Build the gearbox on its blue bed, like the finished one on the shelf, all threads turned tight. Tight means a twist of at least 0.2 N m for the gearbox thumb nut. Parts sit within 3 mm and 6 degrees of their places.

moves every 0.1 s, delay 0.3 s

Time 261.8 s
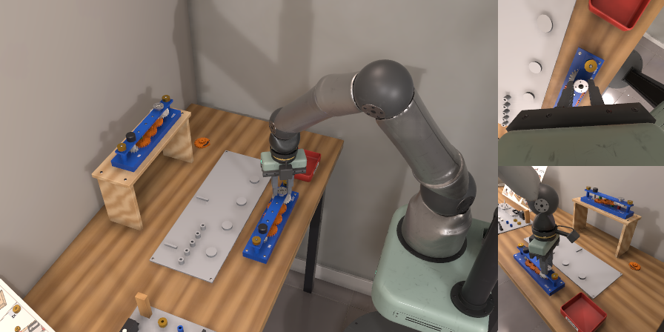C542 R511743486500600500599500512027e548623430

hold
R501506499
hold
hold
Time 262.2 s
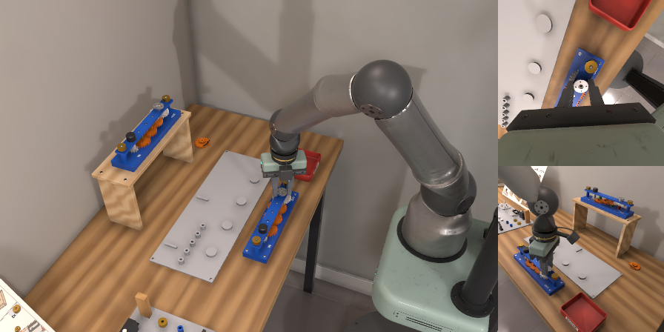C542 R511744487499600500599501511027e547624431

R501503499
R501500499500500499510
R501500499500500499509
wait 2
R499497500500500500504
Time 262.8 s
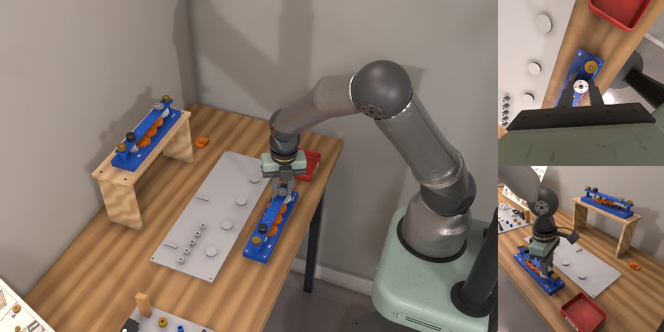C542 R511744486500600500599500511032e547624430

R499485500
R497471501
R491461504e518491494
R486458506e513494495
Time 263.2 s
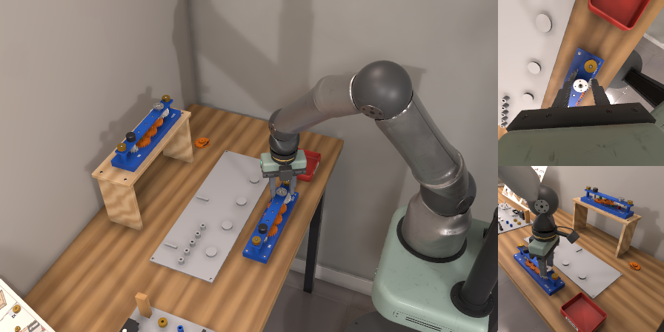C542 R511743486500600500599500511040e547624430

R485465506
R488476505
R493489503
R498497501
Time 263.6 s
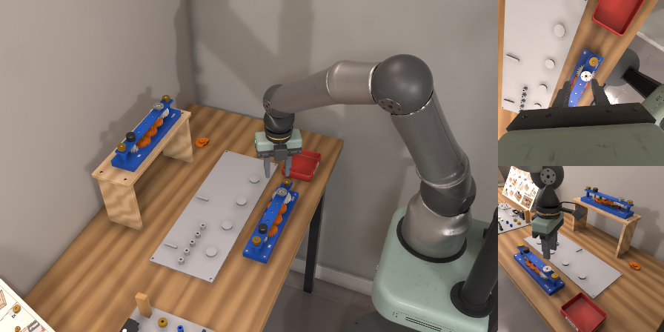C542 R507726488500600500599500512040e555620428

hold
hold
hold
hold
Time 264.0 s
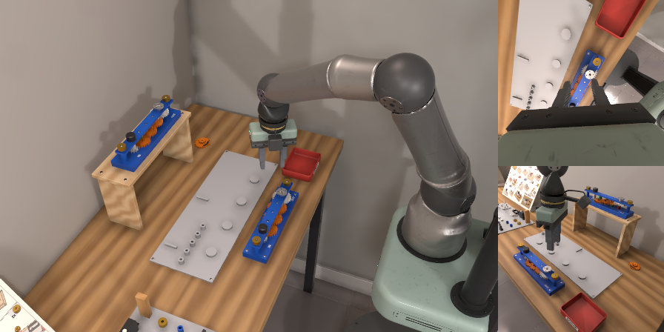C542 R504721489500600500599500511040e555619428

hold
hold
hold
hold
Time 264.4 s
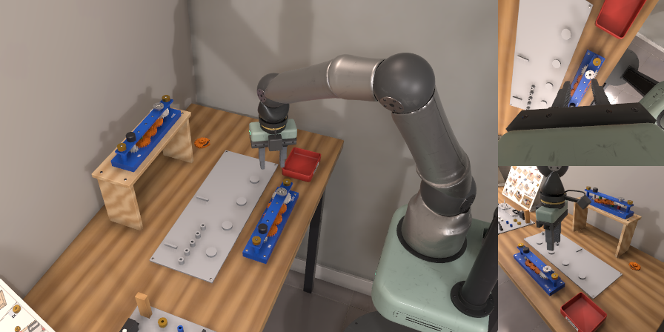C542 R504721489500600500599500511040e555619428

hold
hold
hold
hold
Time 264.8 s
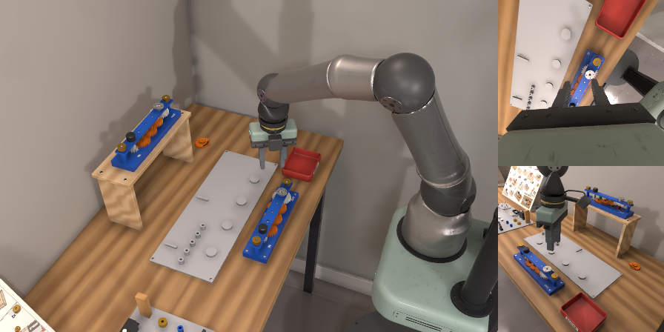C542 R504721489500600500599500511040e555619428

done
